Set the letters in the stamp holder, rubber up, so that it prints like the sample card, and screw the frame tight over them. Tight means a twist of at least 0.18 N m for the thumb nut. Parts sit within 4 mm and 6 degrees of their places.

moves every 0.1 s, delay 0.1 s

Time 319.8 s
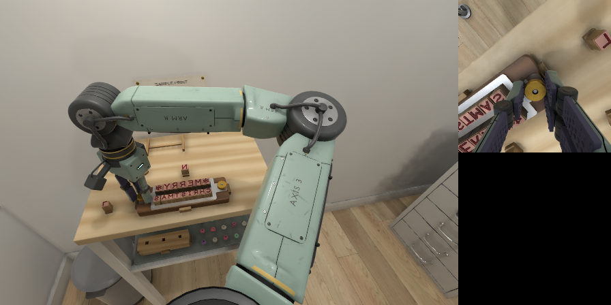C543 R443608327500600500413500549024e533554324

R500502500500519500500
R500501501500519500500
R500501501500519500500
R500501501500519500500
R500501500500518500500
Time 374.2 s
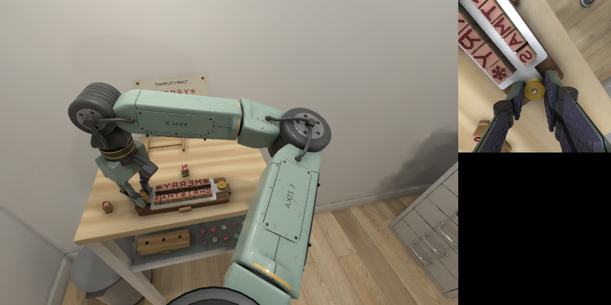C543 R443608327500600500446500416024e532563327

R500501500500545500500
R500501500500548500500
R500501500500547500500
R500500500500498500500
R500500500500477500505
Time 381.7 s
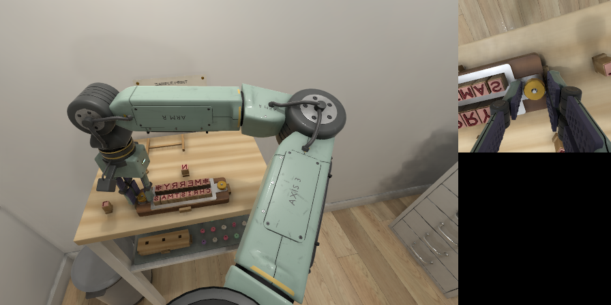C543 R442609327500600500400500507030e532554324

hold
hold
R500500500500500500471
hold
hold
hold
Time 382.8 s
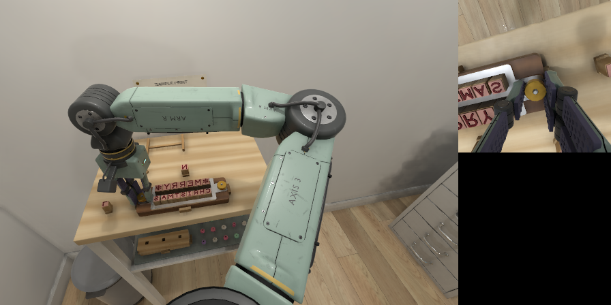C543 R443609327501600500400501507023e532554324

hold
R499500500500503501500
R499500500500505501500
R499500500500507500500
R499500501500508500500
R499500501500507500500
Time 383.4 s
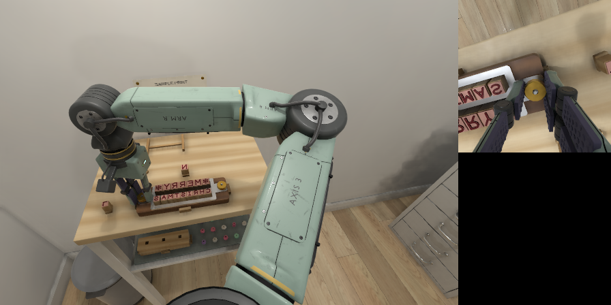C543 R443609327500600500401500514023e533553324

R499500501500505500500
R499500500
R499500500500503500500
R499500500500504500500
R499500500500504501500
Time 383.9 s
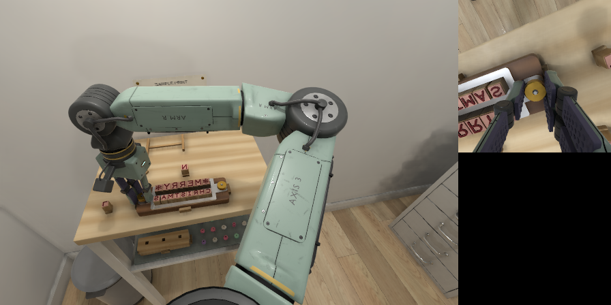C543 R443609327501600500402501520023e532553324

R499500500500505501500
R499500500500507500500
hold
hold
hold
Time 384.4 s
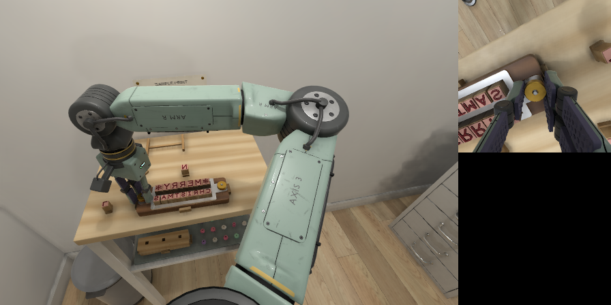C543 R443609327500600500404500527023e533552324

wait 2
R500500501500503500500
R500500500500505500500
R500500500500506500500
R500500500500505500500
R500500500500504500500
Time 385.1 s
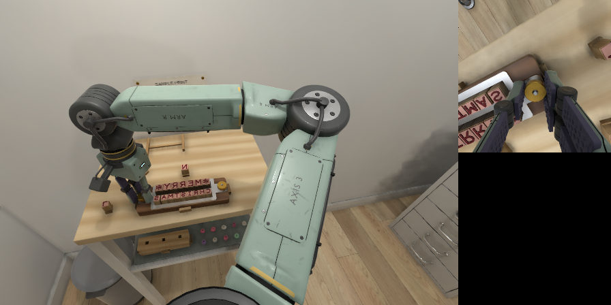C543 R443609327500600500405500532023e533551323

hold
hold
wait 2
R500500500500502500500
R500500500500504500500
R500499500500506500500
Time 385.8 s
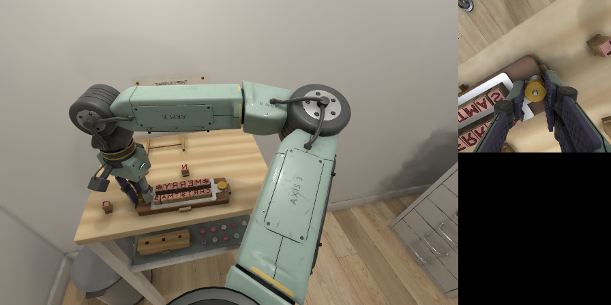C543 R443609327500600500406500535023e533551323

R500499500500506500500
hold
hold
hold
hold
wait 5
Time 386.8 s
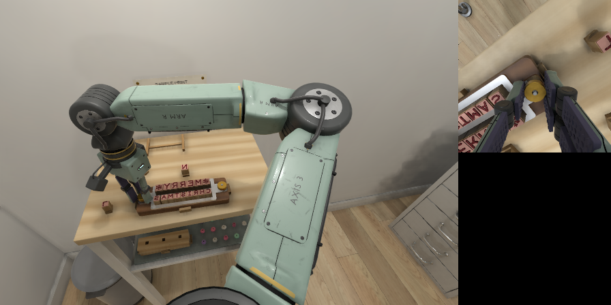C543 R443609327500600500408500540023e533550323

R500499500500503500500
R500499499500504500500
R500499499500505500500
R501499500500505500500
R501499500500504500500
hold
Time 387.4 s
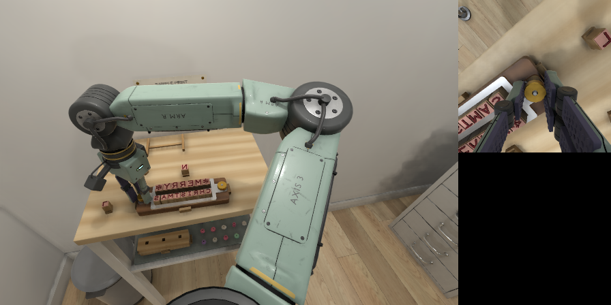C543 R443609327500600500411500546023e533550322

hold
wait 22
R501499500500501500515
R501499500500501500508
hold
hold
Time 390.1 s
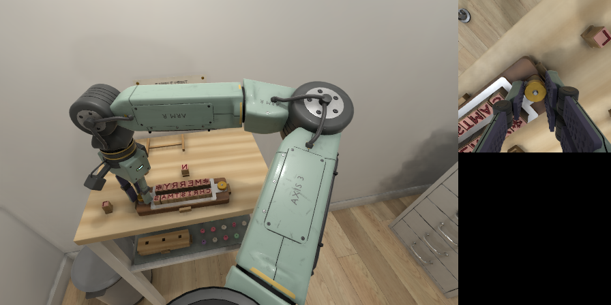C543 R443609327500600500412500547031e533550322

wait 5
R499501500
hold
hold
hold
R500498500
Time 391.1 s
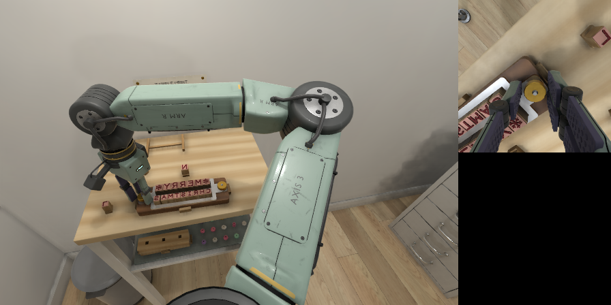C543 R442609327500600500412500547031e533550323

R500495500
R500492500
R501490499
R501488499
R500486500500500499506
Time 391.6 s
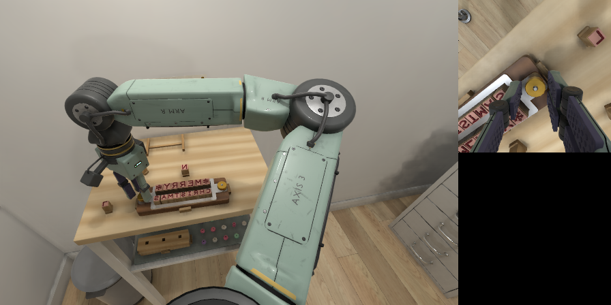C543 R443605327500600500412500547031e533548322

R500483500e498499501
R500479500500500500518e498506503
R501472500e498501501
R501467501500500500518
R500465501
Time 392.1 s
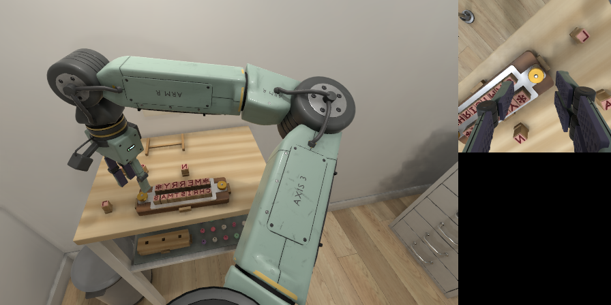C543 R443589327500600500412500547056e532546322

R500465500500500500522
R500466500
R500466500500500499512
R499473500
R499482500
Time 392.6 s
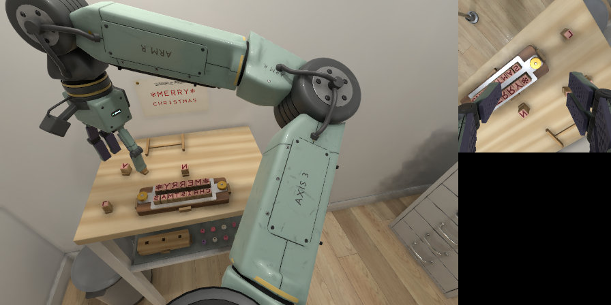C543 R443573327500600500412500547080e529539319

R500491501
hold
hold
hold
hold
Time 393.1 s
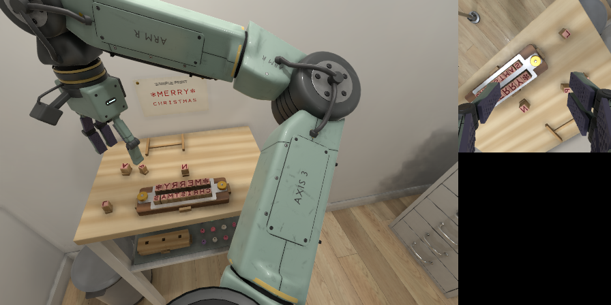C543 R443571327500600500412500547080e528538319

hold
hold
hold
hold
hold
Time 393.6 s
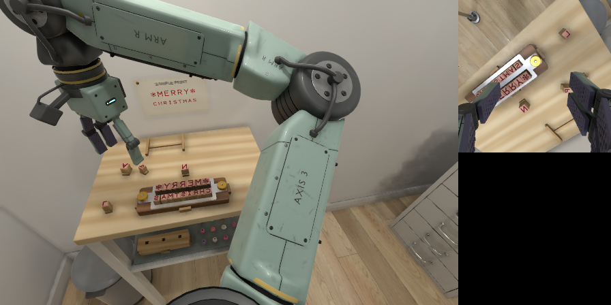C543 R443571327500600500412500547080e528538319

done
